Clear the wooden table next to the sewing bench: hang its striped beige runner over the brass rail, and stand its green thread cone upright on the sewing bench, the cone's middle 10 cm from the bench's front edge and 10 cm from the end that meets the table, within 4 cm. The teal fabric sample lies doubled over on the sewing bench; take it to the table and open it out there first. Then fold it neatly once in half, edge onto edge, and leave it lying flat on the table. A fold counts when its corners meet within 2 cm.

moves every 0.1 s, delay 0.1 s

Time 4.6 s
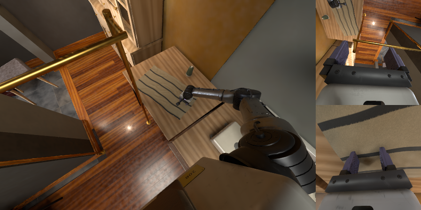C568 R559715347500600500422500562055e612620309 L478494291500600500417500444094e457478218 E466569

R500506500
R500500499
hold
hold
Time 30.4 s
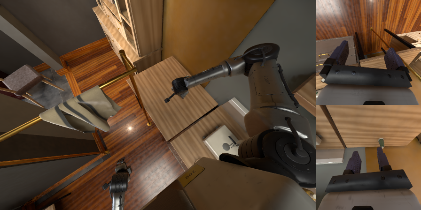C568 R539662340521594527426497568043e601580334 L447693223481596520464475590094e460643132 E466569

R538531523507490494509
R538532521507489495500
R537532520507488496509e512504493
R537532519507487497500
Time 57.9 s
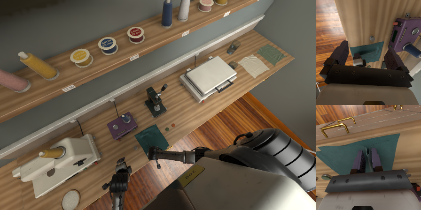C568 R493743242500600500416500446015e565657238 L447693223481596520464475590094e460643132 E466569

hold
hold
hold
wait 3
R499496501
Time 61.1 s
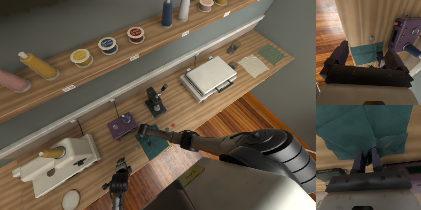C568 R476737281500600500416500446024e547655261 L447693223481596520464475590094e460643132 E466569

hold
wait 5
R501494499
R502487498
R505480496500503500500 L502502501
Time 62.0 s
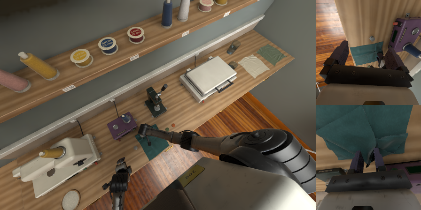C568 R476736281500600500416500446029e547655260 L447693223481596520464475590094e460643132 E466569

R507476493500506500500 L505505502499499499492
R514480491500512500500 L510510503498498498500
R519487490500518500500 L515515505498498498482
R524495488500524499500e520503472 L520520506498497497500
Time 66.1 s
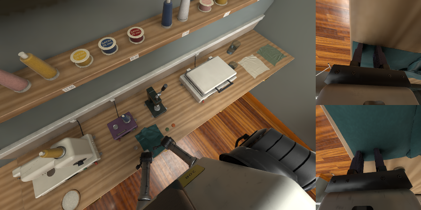C568 R517745260500600500444500583029e571653219 L482745235500600500443500582030e483655166 E466569

R500502499499500500490 L500502499500500500490
R501502498499500500490 L500502498500500500490
R501502499500500500490 L500502498499500500490
R501502498500500500492 L500502498499500500490
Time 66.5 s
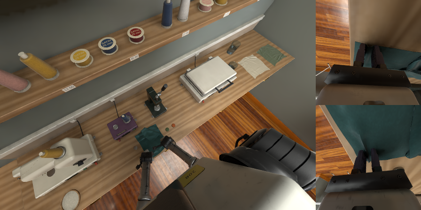C568 R517745260500600500444500583012e571653219 L482745235500600500443500582020e483655166 E466569

R501502499500500500495 L500502499500500500492
R501503499 L500502499500500500495
L500503499500500500495
R501502499 L500503499500500499495
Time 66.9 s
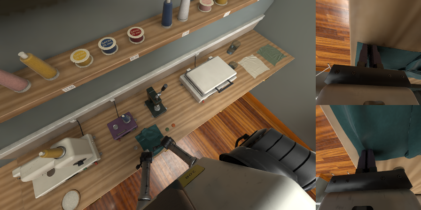C568 R517745260500600500444500583003e571653219 L482745235500600500443500582008e483655166 E466569

hold
L500502499
R501503499
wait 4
R501502499 L500503499
hold
R501503499
L500502498
hold
hold
L500503499
hold
hold
hold
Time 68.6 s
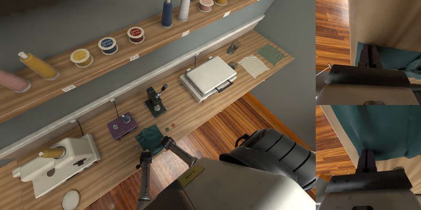C568 R517745260500600500444500583003e571653219 L482745235501600500443501582008e482655166 E466569

R501502499 L500502499
hold
R501503499
hold
L500503499
hold
hold
hold
L500502499
hold
hold
L500503499
hold
R501502499
L500502499
R501503499
hold
L500503499
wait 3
L500502499
hold
hold
R501499500 L500499499500500501500
R500494501501500501500 L499494500501500501500
R499486502502500502500 L499485502503500502500
R497477503503499503500 L497477504504500503500
R495469506506499504500 L496470507506500504500
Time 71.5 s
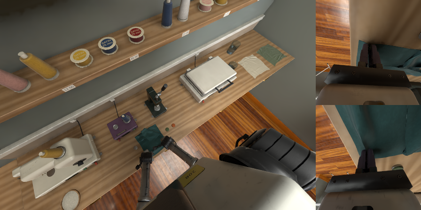C568 R517742260499600502444498583002e572652218 L481742236499600502443498582008e483655164 E466569

R494464510508500505500 L494464510508500505500
R492460512510500507500 L492460512510500507500
R490459515512500508500e509492485 L491459515512501509500
R488458518514500509500e507492486 L489458518514501510500
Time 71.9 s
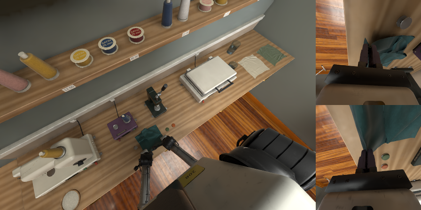C568 R515727264491599513444484581002e578650212 L479727240491599513444484581008e484653157 E466569

R486457520515500510500e508493489 L487457520515500510500
R487456520515500511500e508494491 L486456521515500510500
R486455521516501511500 L487455521516500511500
R485454521516501511500 L486454521516500511500
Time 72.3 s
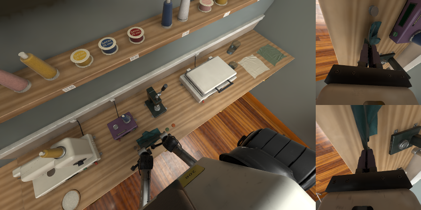C568 R509708272477592533448460575002e581647207 L474708248477591534449459575008e484651152 E466569

R484453522516500511500 L484453522516500511500
R484452523516500511500 L483451523516500511500e501500501
R483450522516500511500 L484450523516500511500e501501503
R482450522516500511500 L483450523516500511500e498503506
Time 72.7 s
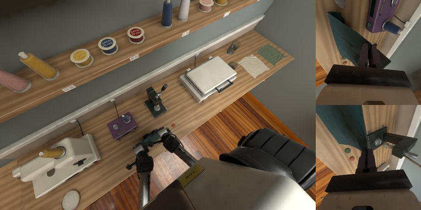C568 R503688282463576553457436563002e582646205 L467687257463576554457435563008e484651151 E466569

R482449523516500511500 L483449523516500511500
R483449523516500511500 L483449523516500511500
R483449522516500510500e486504506 L483449522516500510500
R483449522515500510500e483505507 L483448522515500510500
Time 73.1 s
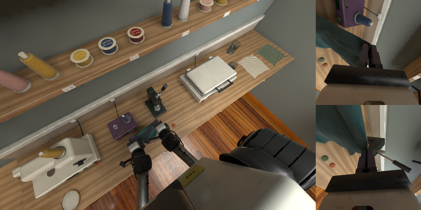C568 R495665291452555568469417546002e579647207 L460665267453555569469416545007e483652154 E466569

R484449521515500510500e483507511 L484448521515500510500
R485448521514500510500e483509516 L486448521514500510500
R485448520513500510500e481509519 L486448520513500509500
R486448519512500508500e479509522 L486448519512500508500
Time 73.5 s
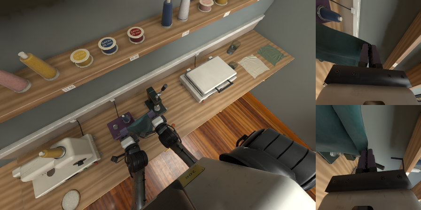C568 R489646300447534577481406528002e571650212 L454645275447534578481406528007e479655163 E466569

R488448518511500507500e477509526 L487448518511500508500
R488448519511500507500e476509529 L488448518511500507500
R488447519511500508500e473507532 L489448518511500507500
R489448518510500507500 L489448518510500507500
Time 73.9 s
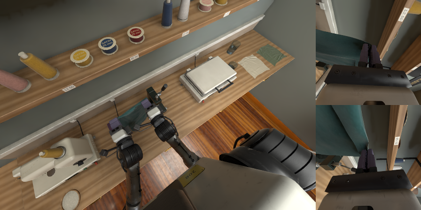C568 R482620309443511582494401509002e561654224 L447619284444510582494401509007e473658177 E466569

R490451517509500507500 L489450517510500506500
R491457514508500506500e481503540 L491457514509500506500
R492466511507500505500e487502539 L493466511507500505500
R495477508505500503500e491500526 L495477508504500503500
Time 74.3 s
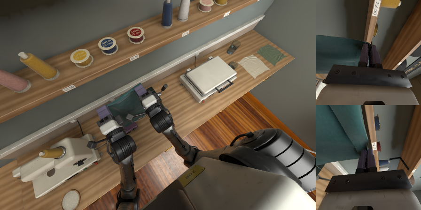C568 R477598316443494582504400495002e550656240 L442598291444493582504400494007e466657194 E466569

R497486505503500502500 L497486505503500502500
R499493502 L499494502
hold
hold
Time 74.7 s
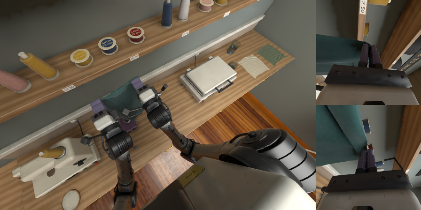C568 R476591319444488582507401490002e547656247 L441591294444487582508401489007e464656200 E466569

hold
L500500500
hold
hold
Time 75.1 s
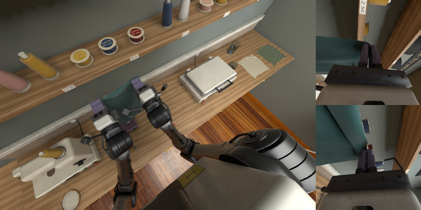C568 R476591319444488582507401490002e547656247 L441591294444487582508401489007e464656200 E466569

hold
hold
hold
hold
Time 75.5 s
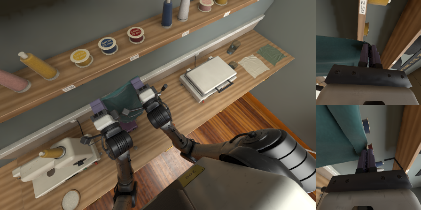C568 R476591319444488582507401490002e547656247 L441591294444487582508401489007e464656200 E466569

hold
hold
hold
hold
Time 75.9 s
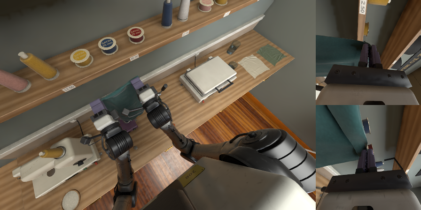C568 R476591319444488582507401490002e547656247 L441591294444487582508401489007e464656200 E466569

B500502505
B500504512
B501507521
B501510530
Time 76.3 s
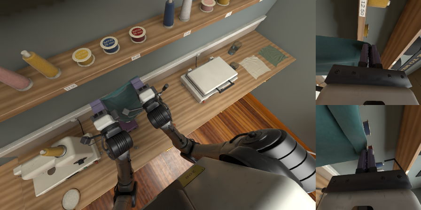C568 R476591319444488582507401490002e547656247 L441591294444487582508401489007e464656200 E466569

B500513538
B501516546
B503519553
B503522560
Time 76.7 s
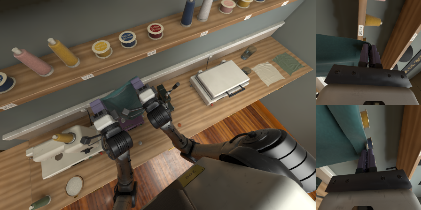C568 R476591319444488582507401490002e547656247 L441591294444487582508401489007e463656200 E466569

B504524566
B507525570
B508527574
B509528577
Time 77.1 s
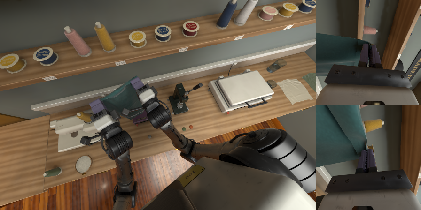C568 R476591319444488582507401490002e547656247 L441591294444487582508401489007e463656200 E466569

B512528580
B515528581
R500500500 B516528581
B517526581
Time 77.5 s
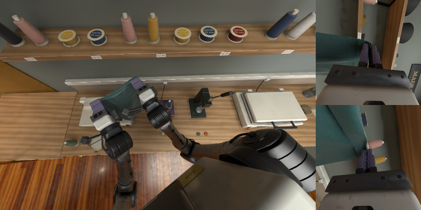C568 R476591319444488582507401490002e547656247 L441591294444487582508401489007e463656200 E466569

B519524579
B519522577
B519520573
B519517569
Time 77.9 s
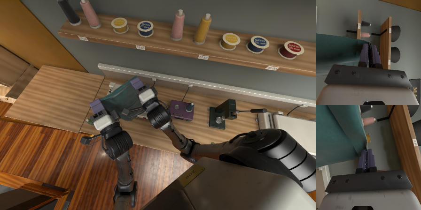C568 R476591319444488582507401490002e547656247 L441591294444487582508401489007e463656200 E466569

B518515563
B517512557
B515510551
B512508544
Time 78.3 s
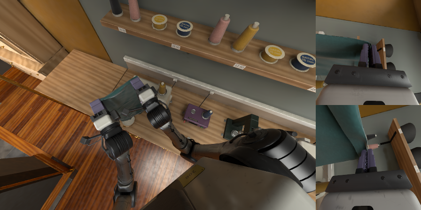C568 R476591319444488582507401490002e547656247 L441591294444487582508401489007e463656200 E466569

B510506535
B508504527
B506502519
B503501510
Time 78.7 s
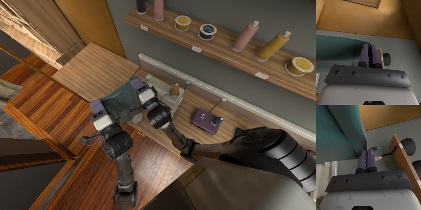C568 R476591319444488582507401490002e547656247 L441591294444487582508401489007e463656200 E466569

B502501502
B505503496
B511505492
B518507488
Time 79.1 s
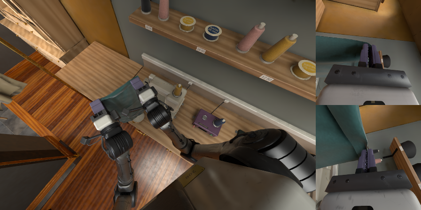C568 R476591319444488582507401490002e547656247 L441591294444487582507401489007e463656200 E466569

B524511484
B529514481
B534516478
B538519474
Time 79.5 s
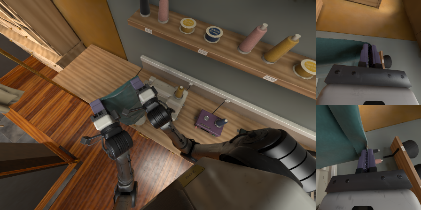C568 R476591319444488582507401490002e546656248 L441591294444487582508401489007e462656201 E466569

B543522470
B547525468
B550529466
B552533463
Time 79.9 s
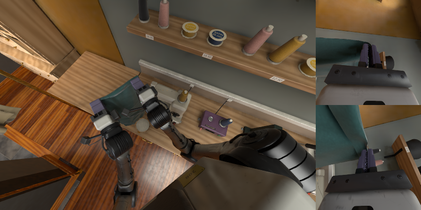C568 R476591319443488582507401490002e545656248 L441591294444487582508401489007e461656202 E466569

B554536461
B556538460
B557541459
B556544458
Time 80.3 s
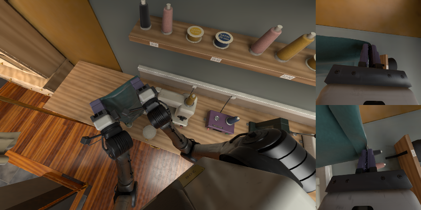C568 R476591319443488582507401490002e547656247 L441591294444487582508401489007e464656200 E466569

B555547457
B553549457
B552549457
B549549458
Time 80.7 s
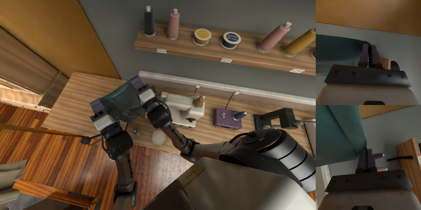C568 R476591319443488582507401490002e547656247 L441591294444487582508401489007e464656200 E466569

B545550460
B542550461
B539549463
B535546465
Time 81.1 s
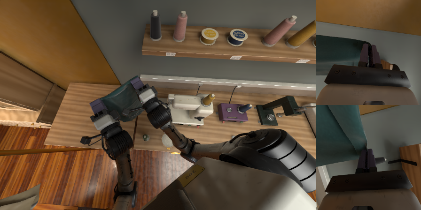C568 R476591319443488582507401490002e547656247 L441591294444487582508401489007e464656200 E466569

B531543468
B527540470
B523536473
B520532477
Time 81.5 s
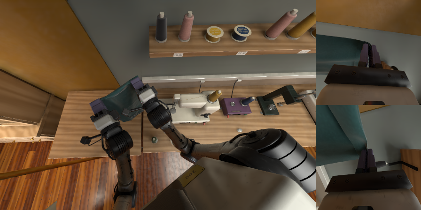C568 R476591319444488582507401490002e547656247 L441591294444487582508401489007e464656200 E466569

B516527481
B512522484
B509517488
B506512492
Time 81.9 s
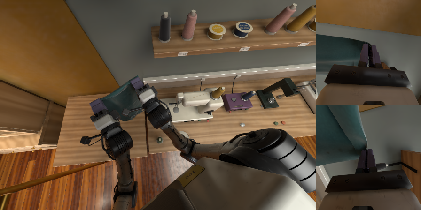C568 R476591319444488582507401490002e547656247 L441591294444487582508401489007e464656200 E466569

B503506496
hold
hold
hold
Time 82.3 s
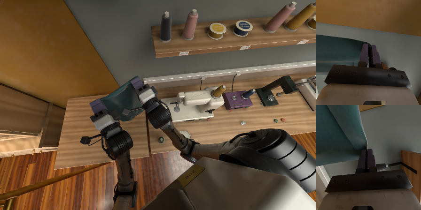C568 R476591319444488582507401490002e547656247 L441591294444487582508401489007e464656200 E466569

hold
hold
hold
hold
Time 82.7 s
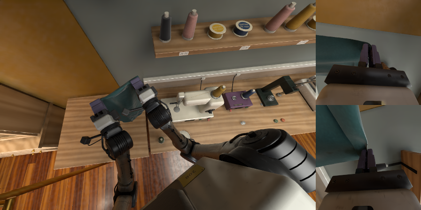C568 R476591319444488582507401490002e547656247 L441591294444487582508401489007e464656200 E466569

hold
hold
R500501500 L500501500
R500505500e500505500 L500505500e500505500
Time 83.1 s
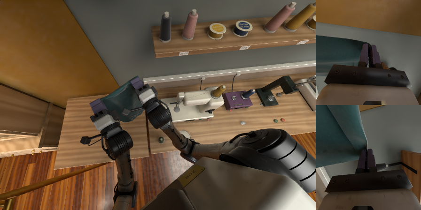C568 R476591319444488582507401490002e547656247 L441591294444487582508401489007e464656200 E466569

R500512500e500512500 L500512500e500512500
R500518500e499518500 L500518500e500518501
R500522500e501521499 L500522500e500521499
R500526500e504522497 L500526500e501522495
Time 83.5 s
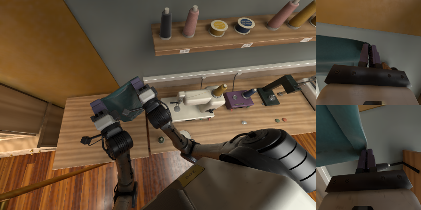C568 R476592319444488582507401490002e547656247 L441591294444487582508401489007e464656200 E466569

R500524500e503521498 L500524500e501521496
R500521500e501520500 L500521500e500520499
R500519500e500520500 L500520500e500520500
R500520500e500520499 L500521500e500520500
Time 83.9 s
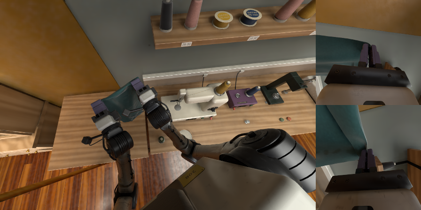C568 R476593319444488582507401490002e548657246 L441592294444487582508401489007e464657198 E466569

R500519500e499520500 L500519500e500520501
R500519500e500520500 L500519500e500520501
R500520500e500520500 L500519500e500520500
R500520500e500520500 L500520500e500520500
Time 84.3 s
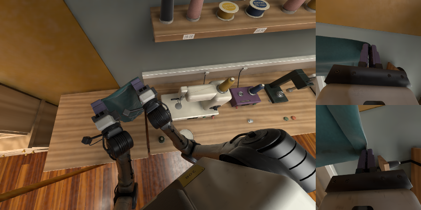C568 R476593319444488582507401490002e548657246 L441592294444487582508401489007e464657198 E466569

R500519500e499520501 L500519500e500520501
R500520500e500520500 L500520500e500520500
R500520500e500520500 L500519500e500520501
R500520500e500520501 L500520500e500520501
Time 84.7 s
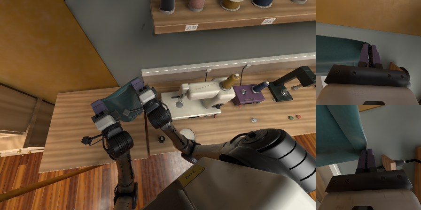C568 R476593319444488582507401490002e548656246 L441592294444487582508401489007e464656198 E466569

R500517500e498520502 L500517500e499520503
R500512500e495518504 L500513500e498518506
R500505500e496510503 L500506500e499510504
hold
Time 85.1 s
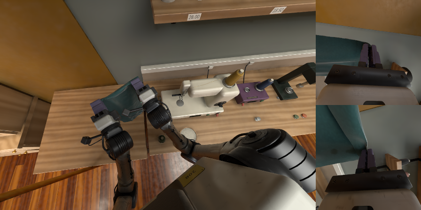C568 R476592319444488582507401490002e547656247 L441591294444487582508401489007e463656200 E466569

hold
R500502500
hold
hold
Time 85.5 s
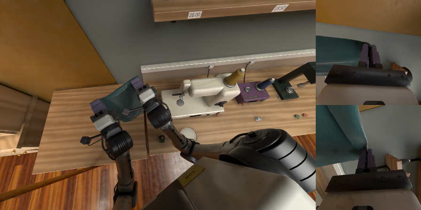C568 R476591319444488582507401490002e547656247 L441591294444487582508401489007e463656200 E466569

hold
hold
hold
hold
R496500504500501500500 L496500505499501500500
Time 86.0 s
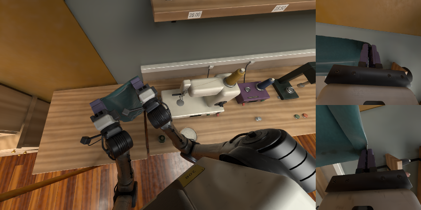C568 R476591319444488582507401490002e547656247 L441591294444487582508401489007e463656200 E466569

R492500509499502500500 L491500511499502499500
R485499516498503499500e482496514 L483499521498503499500
R480499523497504498500e480494527 L477499529497504499500
R475499529496505498500e479491537 L471499536496505498500
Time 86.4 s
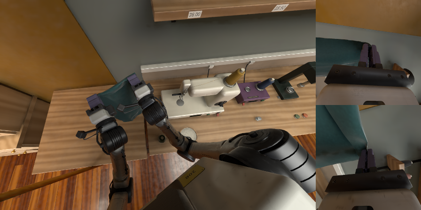C568 R471591324446490584506400492002e543655250 L436590300447489584506401492007e458655204 E466569

R472499532496506498500e478488540 L468499540496506498500
R471499533496506498500e479486541 L467499541496506498500
R471499533496506498500e475483533 L466499541496506498500
R471499532496506498500e471482523 L467500541495506498500
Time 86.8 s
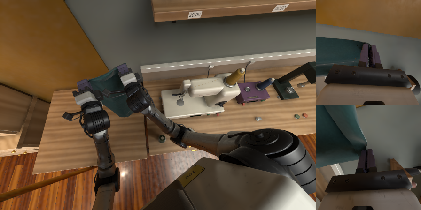C568 R459591338454496589502400497002e533650267 L422590318454496589503400497007e442648215 E466569

R471500531495506498500e473480525 L467500540495506498500
R471500532495506498500e477477530 L467500541495506498500
R471499533496506498500e477475528 L467499542496507497500
R471499532496506498500e480473531 L467500541496507498500
